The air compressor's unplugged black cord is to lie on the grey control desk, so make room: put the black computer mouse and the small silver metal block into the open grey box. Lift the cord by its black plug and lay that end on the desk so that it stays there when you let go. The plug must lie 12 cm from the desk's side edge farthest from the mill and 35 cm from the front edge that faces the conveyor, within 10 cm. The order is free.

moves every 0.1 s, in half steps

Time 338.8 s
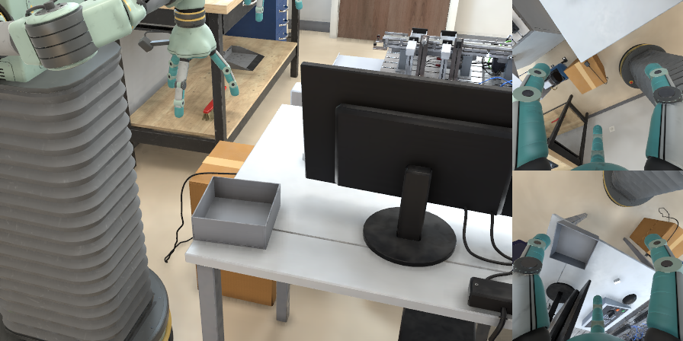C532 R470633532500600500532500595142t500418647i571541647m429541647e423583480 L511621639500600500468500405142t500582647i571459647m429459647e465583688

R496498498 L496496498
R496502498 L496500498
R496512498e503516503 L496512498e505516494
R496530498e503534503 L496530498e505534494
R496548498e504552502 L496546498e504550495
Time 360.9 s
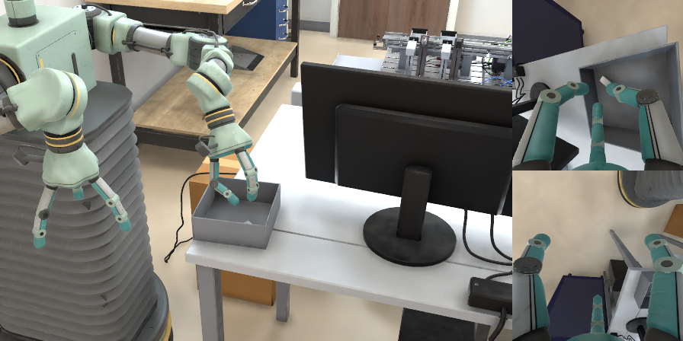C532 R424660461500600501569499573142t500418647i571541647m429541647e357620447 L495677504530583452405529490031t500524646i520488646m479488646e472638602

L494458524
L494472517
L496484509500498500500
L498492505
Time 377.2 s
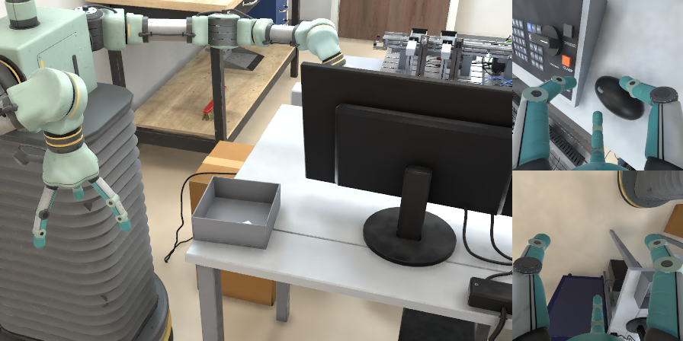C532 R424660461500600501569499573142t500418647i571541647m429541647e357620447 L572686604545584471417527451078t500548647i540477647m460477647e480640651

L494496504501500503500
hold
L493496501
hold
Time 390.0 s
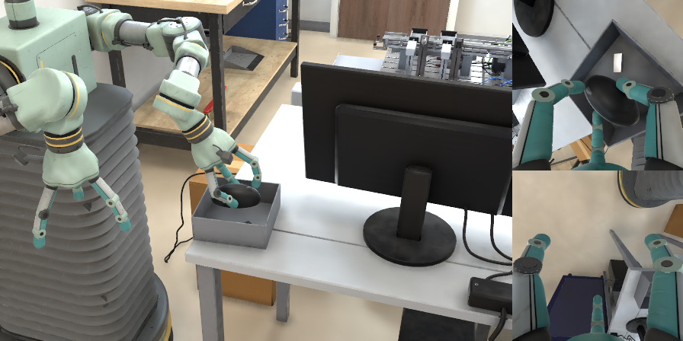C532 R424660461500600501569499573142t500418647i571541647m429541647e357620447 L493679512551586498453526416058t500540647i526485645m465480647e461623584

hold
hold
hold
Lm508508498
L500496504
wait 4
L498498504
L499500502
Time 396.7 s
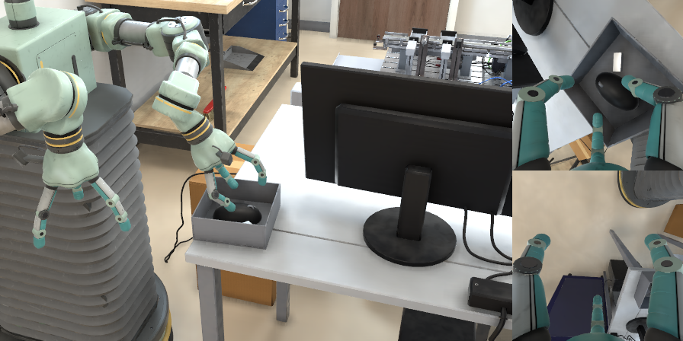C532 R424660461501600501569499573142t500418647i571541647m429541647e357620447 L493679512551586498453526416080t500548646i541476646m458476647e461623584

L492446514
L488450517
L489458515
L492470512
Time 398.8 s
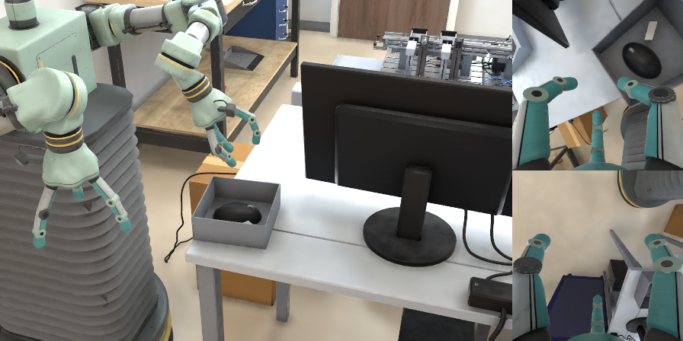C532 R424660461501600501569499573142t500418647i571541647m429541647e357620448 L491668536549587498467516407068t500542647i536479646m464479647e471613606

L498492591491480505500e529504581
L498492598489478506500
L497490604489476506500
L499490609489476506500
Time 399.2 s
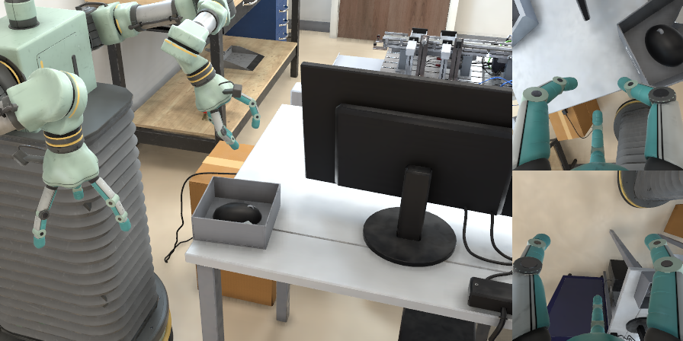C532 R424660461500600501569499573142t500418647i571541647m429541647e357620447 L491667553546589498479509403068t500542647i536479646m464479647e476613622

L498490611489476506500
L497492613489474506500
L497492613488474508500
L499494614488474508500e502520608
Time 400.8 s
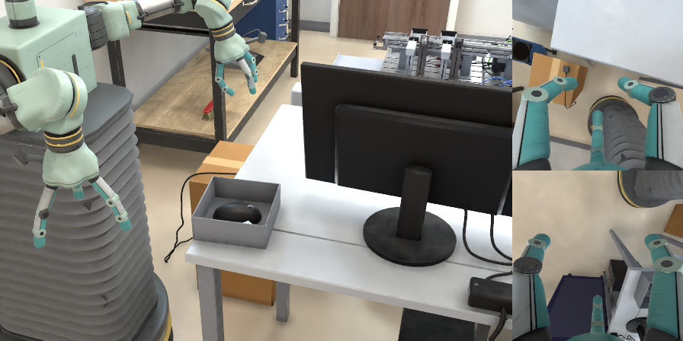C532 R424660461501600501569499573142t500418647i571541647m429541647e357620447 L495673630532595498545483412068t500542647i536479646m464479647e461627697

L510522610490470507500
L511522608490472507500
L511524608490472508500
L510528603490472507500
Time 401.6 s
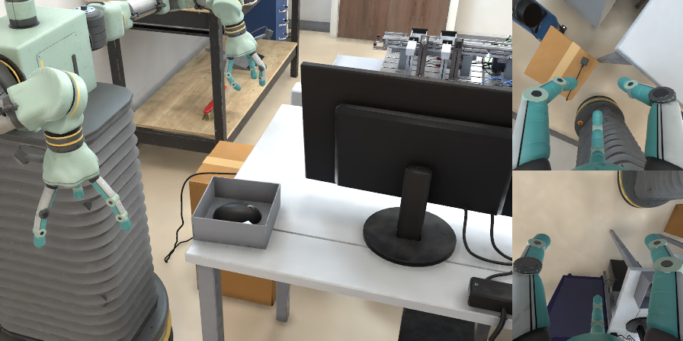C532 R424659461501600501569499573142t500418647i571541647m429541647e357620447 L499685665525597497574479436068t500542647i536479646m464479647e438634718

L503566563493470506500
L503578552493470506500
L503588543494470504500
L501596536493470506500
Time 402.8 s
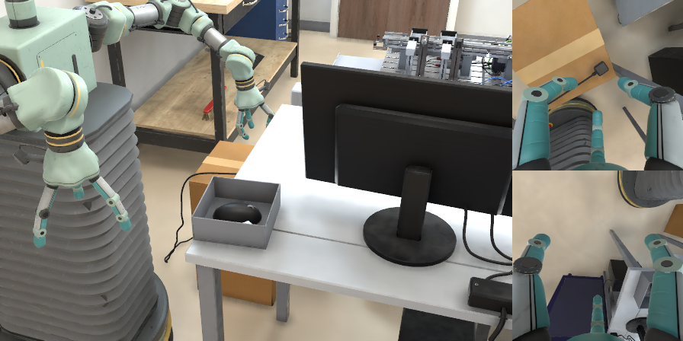C532 R424659461500600501569499573142t500418647i571541647m429541647e357620447 L502735679517598497596482478068t500542647i536479646m464479647e438646717

L509574495497492501500
L510568493
L508562493500496500500e527528475
L507556494
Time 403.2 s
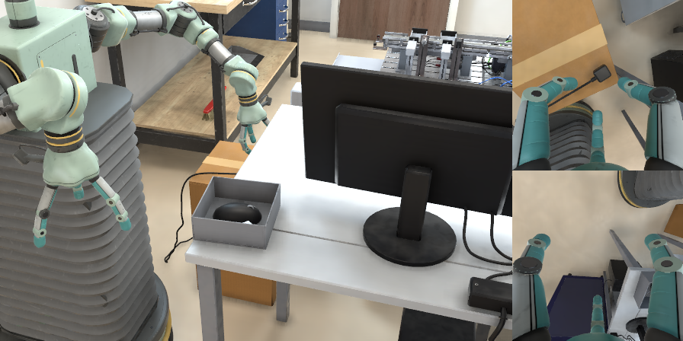C532 R424660461500600501569499573142t500418647i571541647m429541647e357620447 L504748678517599497597483481068t500542647i536479646m464479647e443652713

L507548494
L507542494
L505536494
L504528495
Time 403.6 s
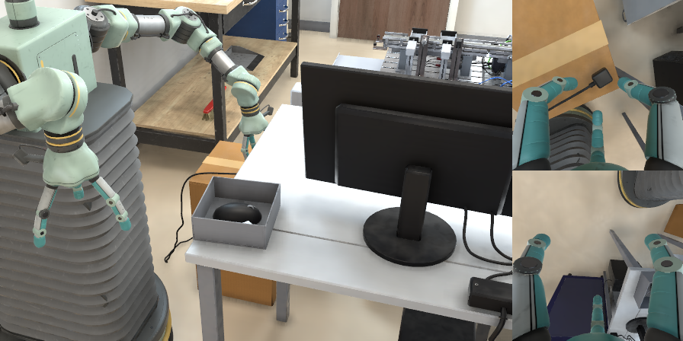C532 R424659461500600501569499573142t500418647i571541647m429541647e357620447 L505755677517599497597483481068t500542647i536479646m464479647e446656710

L504520495
L503514497
L503508499
L500504500
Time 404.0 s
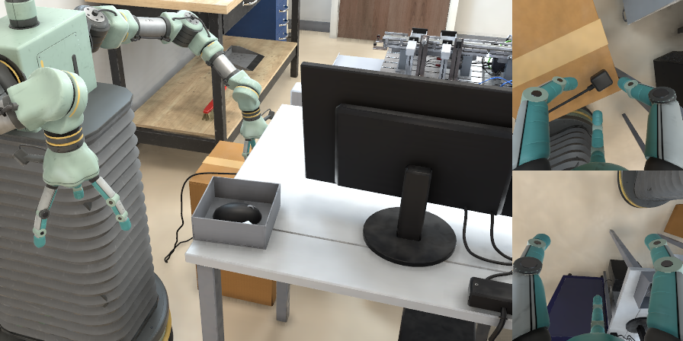C532 R424659461500600501569499573142t500418647i571541647m429541647e357620447 L506758676517599497597483481068t500542647i536479646m464479647e447658708

L498500499
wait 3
L498498499
L499498497
hold
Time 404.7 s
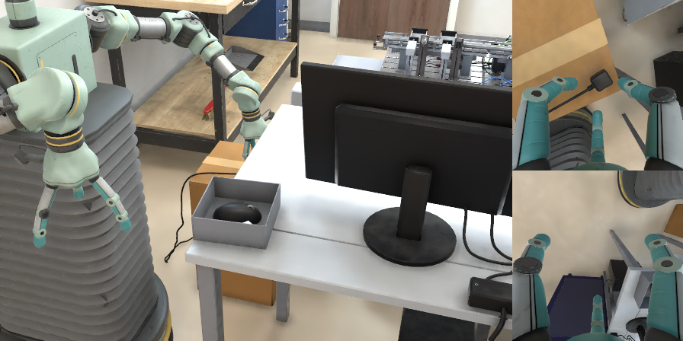C532 R424659461500600501569499573142t500418647i571541647m429541647e357620447 L506759676517599497597483481068t500542647i536479646m464479647e447659708

hold
hold
L498500499500498500500
L501502498
L501508498
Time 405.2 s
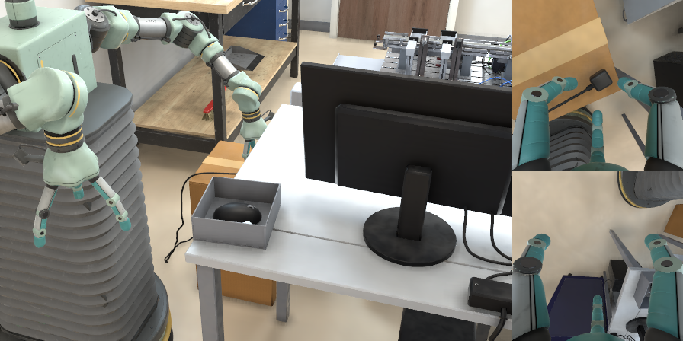C532 R424659461500600501569499573142t500418647i571541647m429541647e357620447 L506759676517599497597483482068t500542647i536479646m464479647e447659707

L503514497
L503518497
L504522495
L504522495
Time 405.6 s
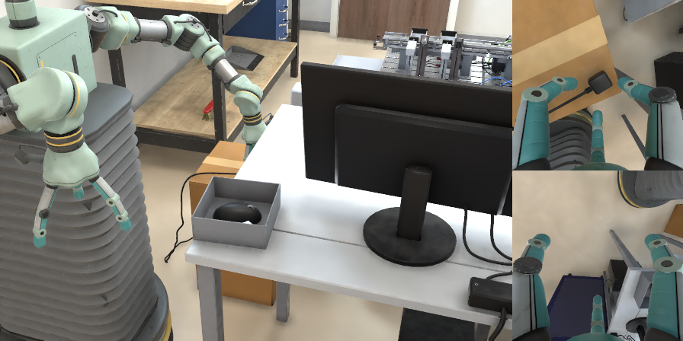C532 R424660461500600501569499573142t500418647i571541647m429541647e357620447 L507762675517599497597483482068t500542647i536479646m464479647e448661706

L504524495500498500500
L506522496
L504524495499498502500
L505522498
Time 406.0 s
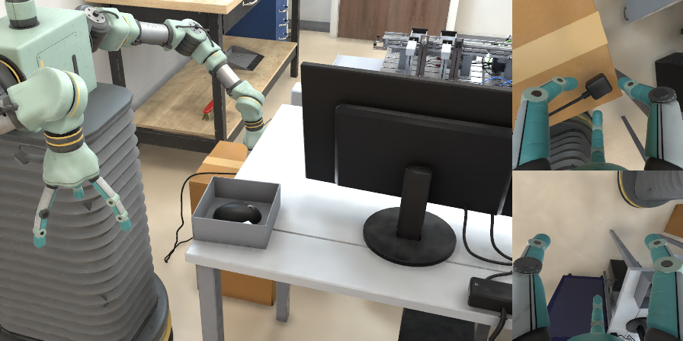C532 R424660461500600501569499573142t500418647i571541647m429541647e357620447 L508767675516599497597483483068t500542647i536479646m464479647e450664703

L504522495
L505520498
L505518498
L503512499
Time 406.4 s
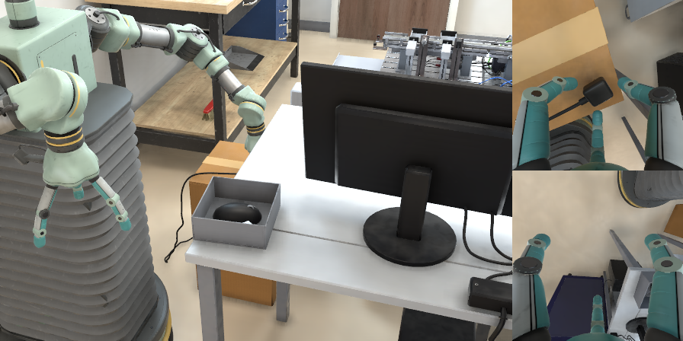C532 R424660461500600501569499573142t500418647i571541647m429541647e357620447 L509771674516599497597484483068t500542647i536479646m464479647e451667700

L501508498
hold
hold
hold
Lt500495500i497502501m504503500
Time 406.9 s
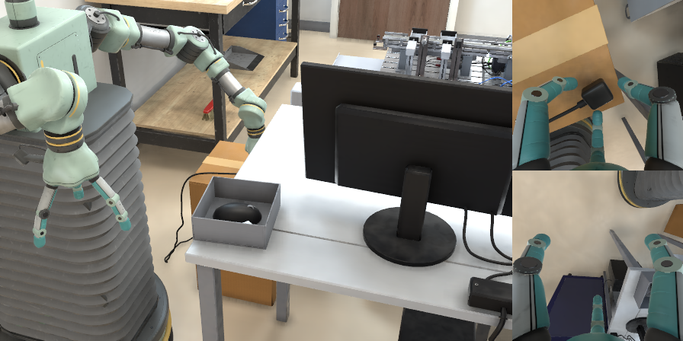C532 R424660461500600501569499573142t500418647i571541647m429541647e357620447 L509772674516599497597484483068t500542647i536479646m464479647e451668699

Li496502501m505503500
Lt500494500i496503500
Lt500494500i495503500m505503500
Lt500494500i495503500m505503500
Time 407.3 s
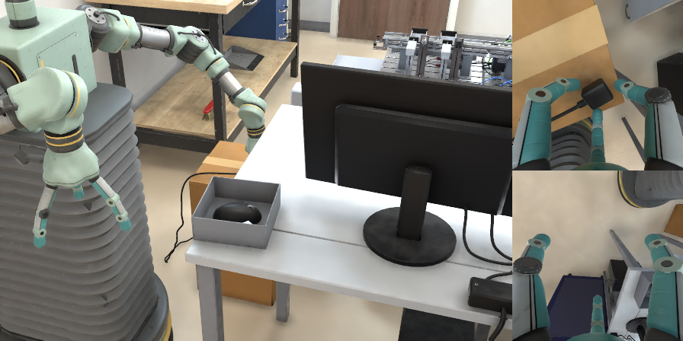C532 R424660461500600501569499573142t500418647i571541647m429541647e357620447 L509772674516599497597484483056t500535647i532482647m469482647e451668699

Lt500494500i495503500m505503500
Lt500494500i495503500m505503500
Lt500494500i495503500m505503500
Lt500494500i495503500m505503500
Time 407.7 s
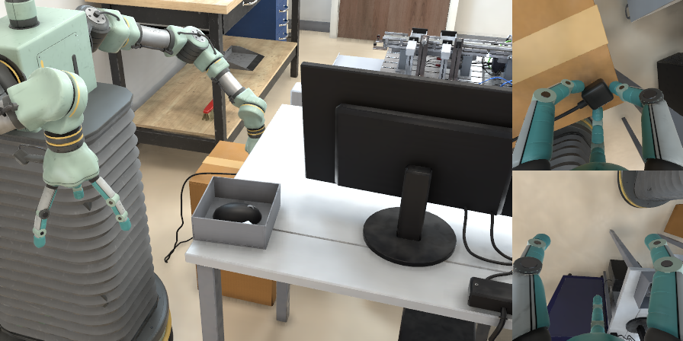C532 R424660461500600501569499573142t500418647i571541647m429541647e357620447 L509772674516599497597484483042t500528647i526485647m475486647e451668699

Lt500494500i495503500m505503500
Lt500497498i495503498m504502498
Lt500491496i487507494m512507494
Lt500485493i480512490m519511490
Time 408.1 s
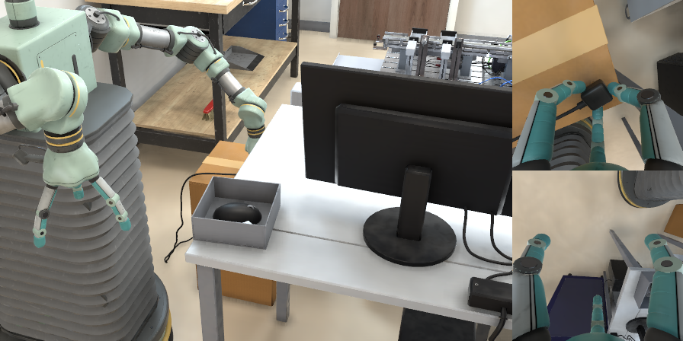C532 R424660461500600501569499573142t500418647i571541647m429541647e357620447 L509772674516599497597484483038t500525646i525486647m477487647e451668699

Lt500486494i481511491m518510491
Lt500489496i485508494m515507494
hold
Li484508493
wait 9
L497494501
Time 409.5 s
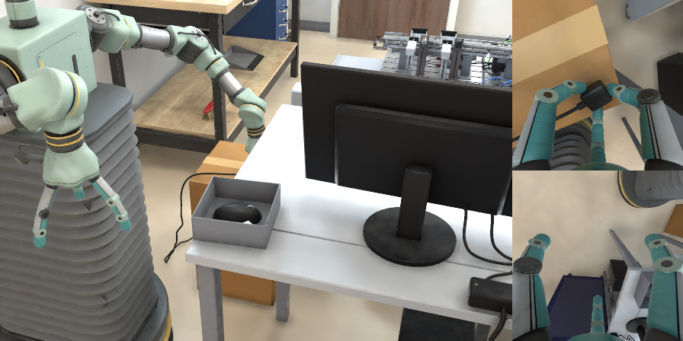C532 R424660461500600501569499573142t500418647i571541647m429541647e357620447 L509772674516599497597484483036t500524646i524486647m477487646e451668699

L497492501
L497486503
L495480502t500490496m516506494
L492472503
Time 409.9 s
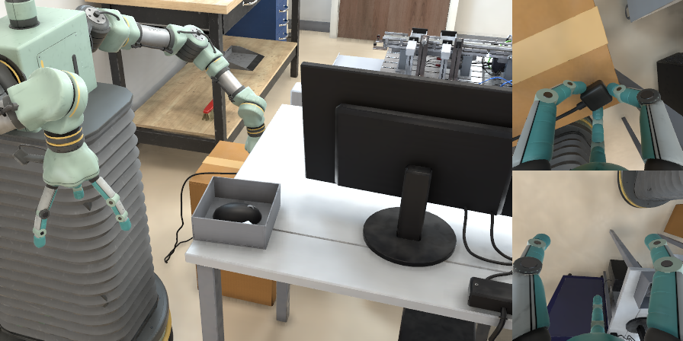C532 R424660461500600501569499573142t500418647i571541647m429541647e357620447 L509771674516599497597484483036t500524646i524486647m478487646e451667700

L492468503
L490460502t500489496i483509493m517507493
L489454504t500488495i481510491m519508491
L487448505t500486494i479512490m521510490
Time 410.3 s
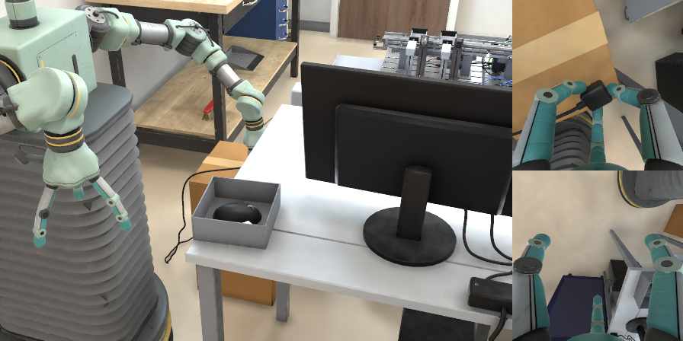C532 R424660461500600501569499573142t500418647i571541647m429541647e357620447 L507765674516599497597484483036t500524646i524486647m478487646e449663704

L486444507t500486494i478512489
L487436505
L485430504m521510490
L485428504
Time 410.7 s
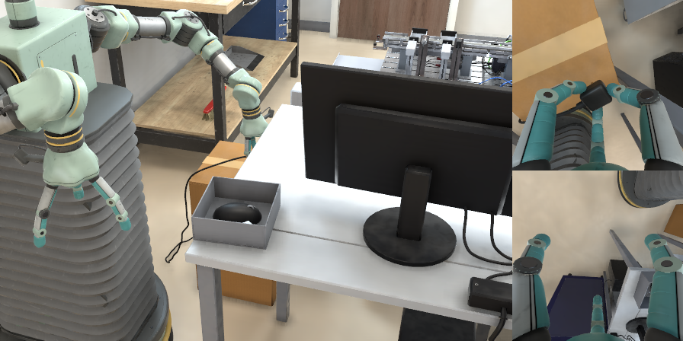C532 R424659461500600501569499573142t500418647i571541647m429541647e357620447 L505755675516599497597484483035t500523646i524486646m478487646e446657709

L485426504
L488426503501502503500
L488424501501504503500
L492424499
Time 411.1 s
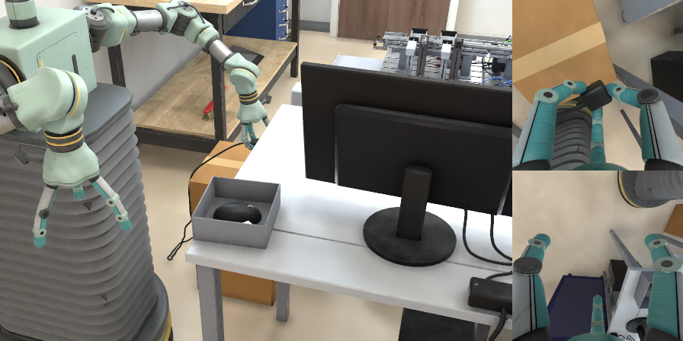C532 R424659461500600501569499573142t500418647i571541647m429541647e357620447 L503742676515599497597484482035t500523646i524486646m478487646e443650713

L492424499500504500500
L494424499500504500500
L494424499500506500500
L495424498
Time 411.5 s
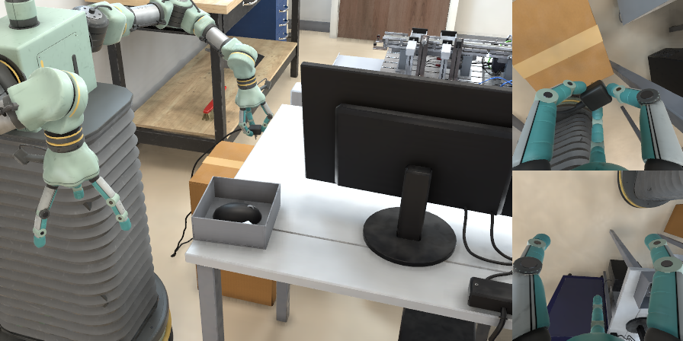C532 R424659461500600501569499573142t500418647i571541647m429541647e357620447 L502729676516599497597484480035t500523646i524486647m478487646e440645716

L495424498500504500500
L495422496500504500500
L495424498499506502500i477511489
L495424498
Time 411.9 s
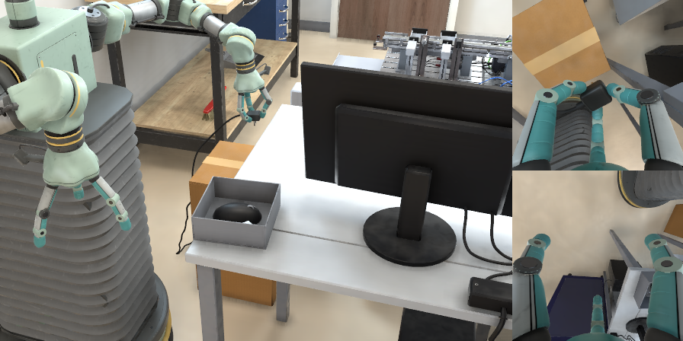C532 R424659461500600501569499573142t500418647i571541647m429541647e357620447 L501716675516599496596484477035t500523646i524486647m478487646e437641719

L493424497499504502500
L494424495500504500500
L494424495500506500500
L495426491500508500500
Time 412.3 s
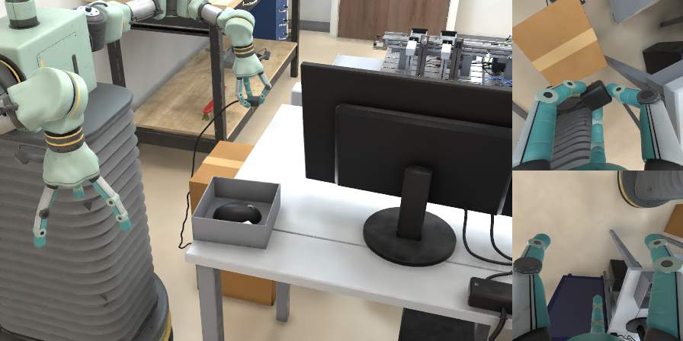C532 R424659461500600501569499573142t500418647i571541647m429541647e357620447 L501704675515599496595484474035t500523646i524486647m478487646e435638720

L498428486500508500500
L499434478500508500500e517484492
L501440470500510500500e525486487
L502444461502512501500e532488483
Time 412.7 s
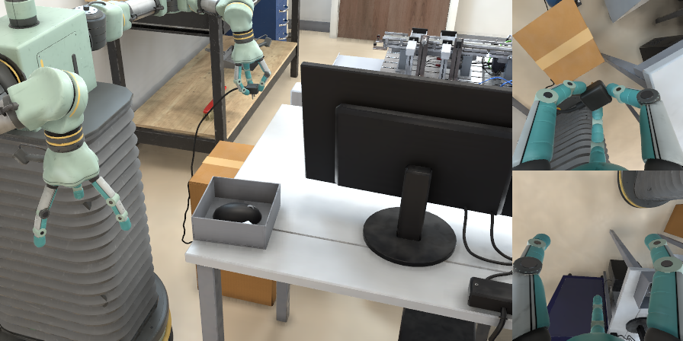C532 R424659461500600501569499573142t500418647i571541647m429541647e357620447 L501692671515599495594484469035t500523646i524486647m478487646e437636719

L504450456502514501500e536492479
L506456452500514500500t500487495m522509490e537492475
L506460452500514500500e534490474
L504466456499514502500e536490473
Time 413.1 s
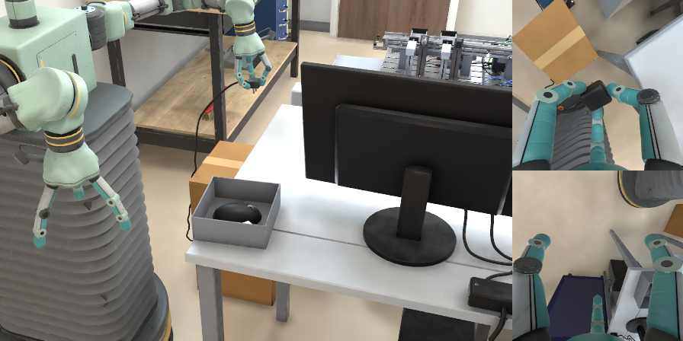C532 R424659461500600501569499573142t500418647i571541647m429541647e357620447 L502684663515599494591484462035t500523646i524486647m478487646e442634715

L505468459499512502500e533490475
L505472465499510502500
L503476469500508500500i476511488m522510489
L502480477500508500500
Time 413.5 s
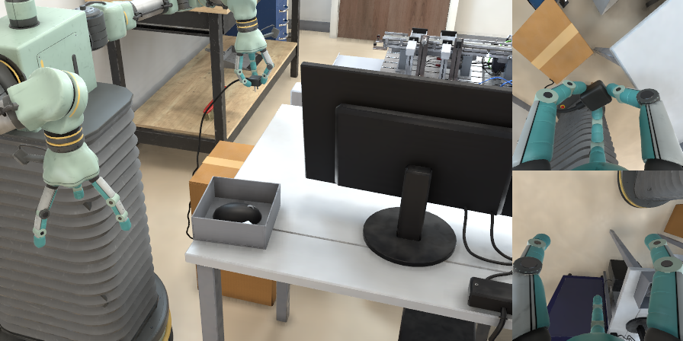C532 R424659461500600501569499573142t500418647i571541647m429541647e357620447 L503680657514599493588485456035t500523646i524486647m478487646e447632712

L500484480
L499488487500504500500
L500492491
L500494496500502500500
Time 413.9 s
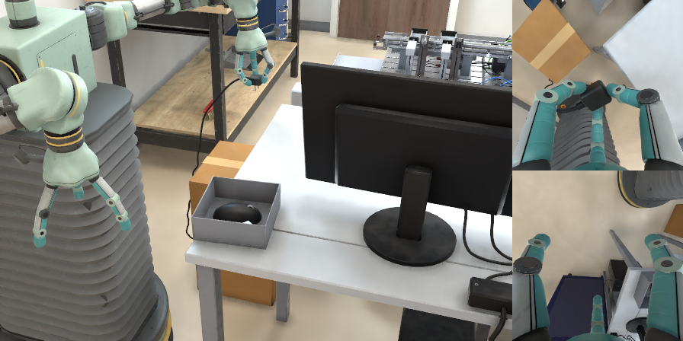C532 R424660461500600501569499573142t500418647i571541647m429541647e357620447 L503678654514599492587484453035t500523646i524486646m478487646e449632710

hold
hold
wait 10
L499496497
L500496496500502500500t500488495i476510488m523509489
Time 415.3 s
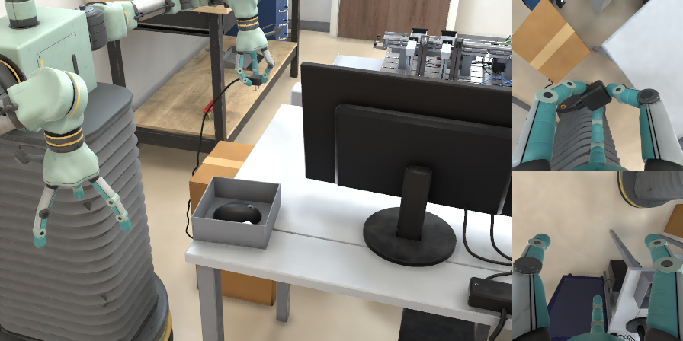C532 R424659461500600501569499573142t500418647i571541647m429541647e357620447 L503678653514599492587484453035t500523646i524486646m478487646e449632710

L504498491500504500500
L508498488500506500500
L511498481500508500500
L512496477500508500500
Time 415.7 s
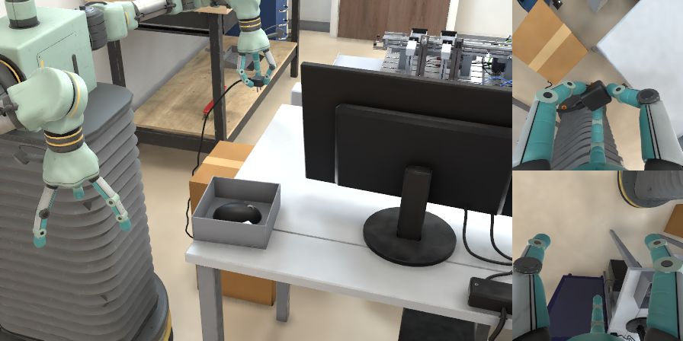C532 R424660461500600501569499573142t500418647i571541647m429541647e357620447 L505678651513599492585484449035t500523645i524485646m478486646e451632708

L515498472500510500500
L519498467500512500500
L522498462500514500500
L526498457500516500500
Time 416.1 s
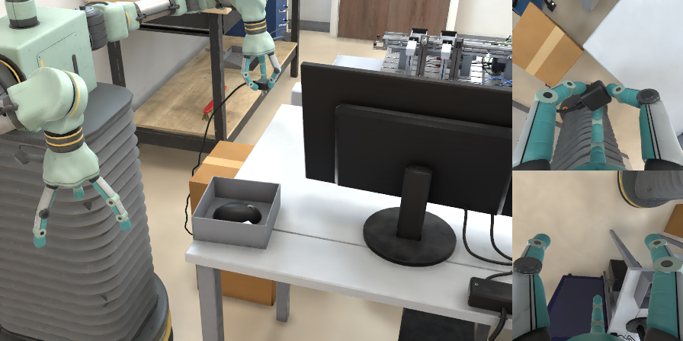C532 R424660461500600501569499573142t500418647i571541647m429541647e357620447 L509678645512599491581484443035t500523645i524485646m478486646e455632704

L528498451500518500500
L532498449501520498500
L532500444501520498500
L532500444501520498500t500489496
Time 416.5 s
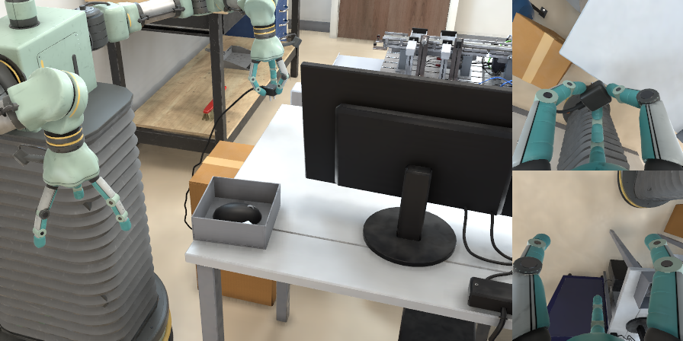C532 R424660461500600501569499573142t500418647i571541647m429541647e357620447 L514679635512599489573484434035t500523645i524485646m478486646e462631697

L530500443500520500500
L529498445500520500500
L528498442500520500500
L526498442500518500500
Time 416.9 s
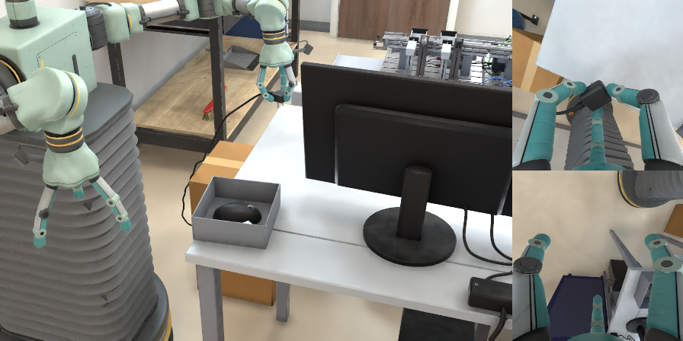C532 R424660461500600501569499573142t500418647i571541647m429541647e357620447 L520679625510599488565485426035t500523646i524485646m478487646e468631687

L521500439500516500500
L519500438501514498500
L515500437501514498500
L513502438501514498500
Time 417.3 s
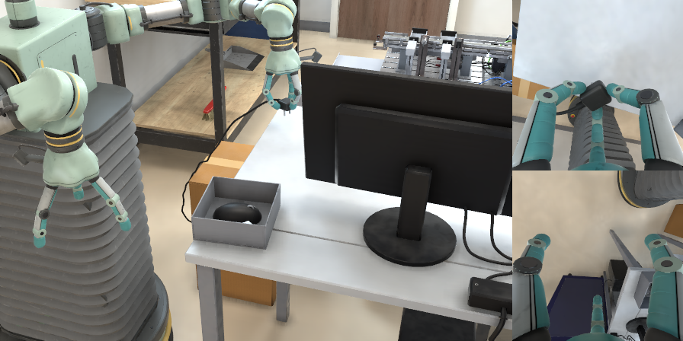C532 R424660461500600501569499573142t500418647i571541647m429541647e357620447 L523680614509599488558485420035t500523646i524485646m478487646e473630677

L511502437498512499500
L508502438498512499500
L508500438500510500500
L508500438500510500500
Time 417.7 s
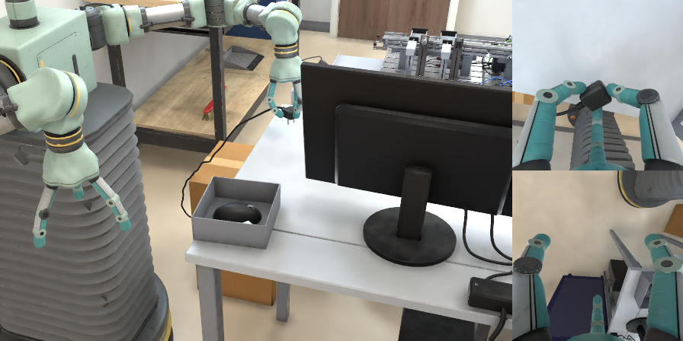C532 R424660461500600501569499573142t500418647i571541647m429541647e357620447 L525681603508599487552484416035t500523646i524485646m478487646e477630668

L506502437500508500500
L506502437500508500500
L505504436500508500500
L505502434500510500500
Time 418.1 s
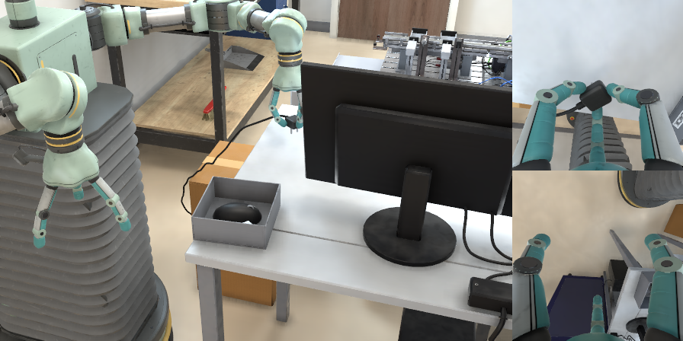C532 R424660461500600501569499573142t500418647i571541647m429541647e357620447 L527682591507599486548485414035t500523646i524485646m478487646e479630657

L505502434498510499500
L505502434499510497500
L505502436501508498500
L506502439500508500500
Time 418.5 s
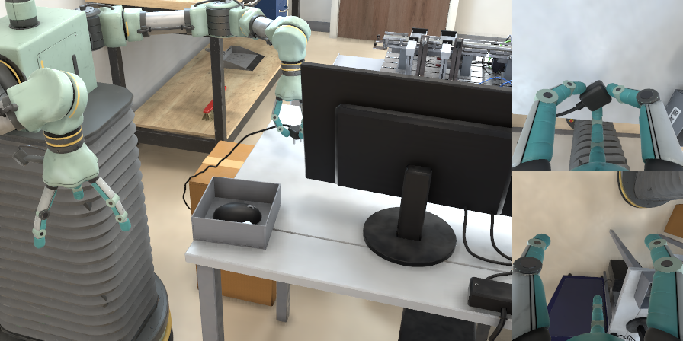C532 R424660461500600501569499573142t500418647i571541647m429541647e357620447 L528683580507599486543484411035t500523646i524485646m478487646e481630646

L505502441500508500500
L505502445
L502502451501506498500
L502500457500506500500
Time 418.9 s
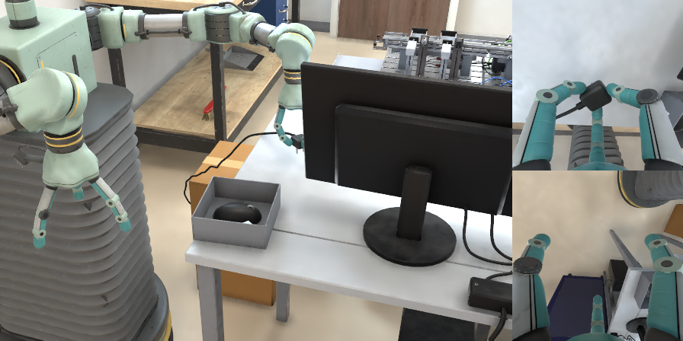C532 R424660461500600501569499573142t500418647i571541647m429541647e357620447 L529683570506599486540485409035t500523646i524485646m478487646e481630634

L501498463500506500500
L501498468498504499500
L501498474499504497500t501490497i475510488m524508489
L500498480
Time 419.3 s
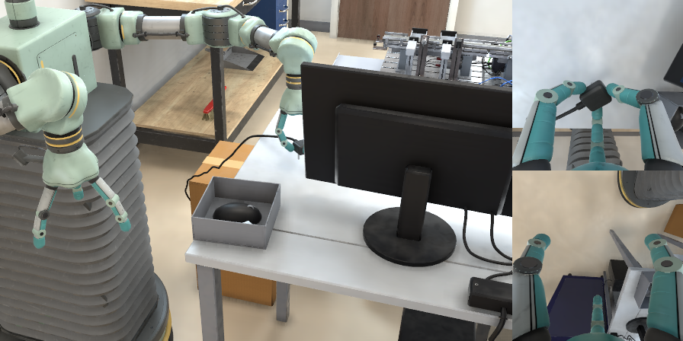C532 R424660461501600501569499573142t500418647i571541647m429541647e357620447 L529684564506599485537484408035t500523646i524485646m478486646e480630627

L499498487500502500500
L499498493
hold
L497496501
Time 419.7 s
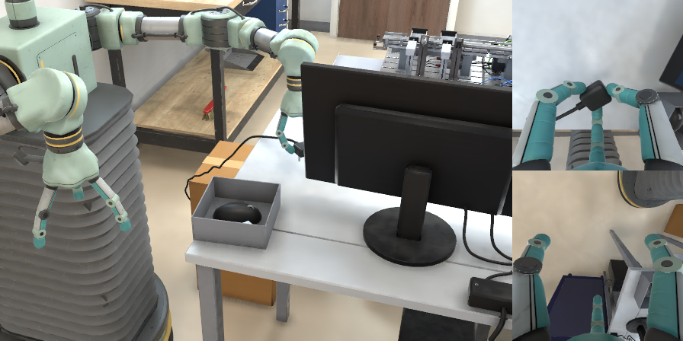C532 R424660461501600501569499573142t500418647i571541647m429541647e357620447 L530684562506599485536484408035t500523646i524485647m478486646e479630624

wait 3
L497496503500502500500
hold
L496498505
L498498505
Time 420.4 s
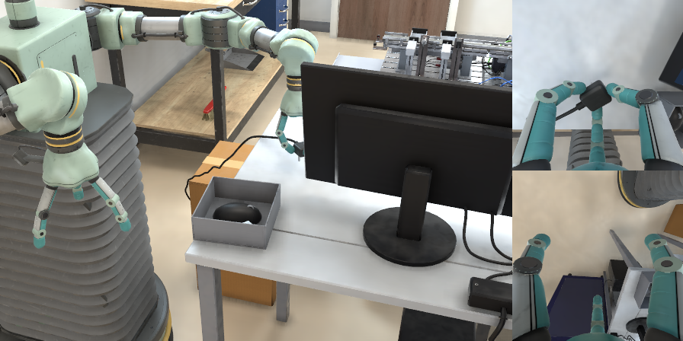C532 R424660461500600501569499573142t500418647i571541647m429541647e357620447 L529684562506599485536484408035t500523646i524485647m478486646e479630624

hold
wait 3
L497498503
L497500503
L497504503
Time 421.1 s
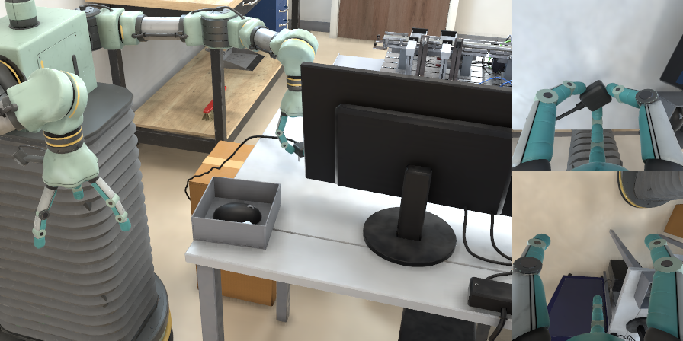C532 R424660461501600501569499573142t500418647i571541647m429541647e357620447 L529684562506599485536484408035t500523646i524485646m478486646e479630624

L498508504
L498510504
L498512504
L497510503
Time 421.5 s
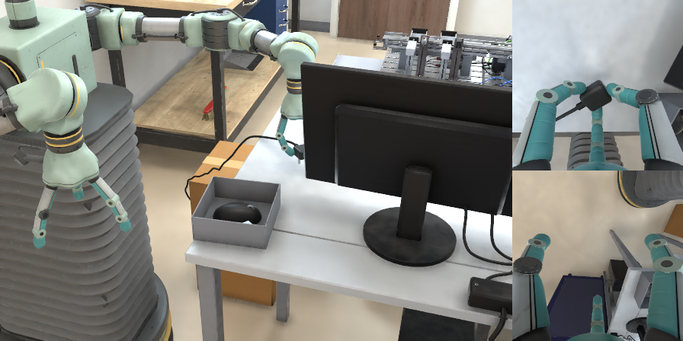C532 R424660461500600501569499573142t500418647i571541647m429541647e357620447 L529686562506599485536484408035t500523646i524485646m478486646e480631625

L497510503
L497510503
L497510503
L497510503
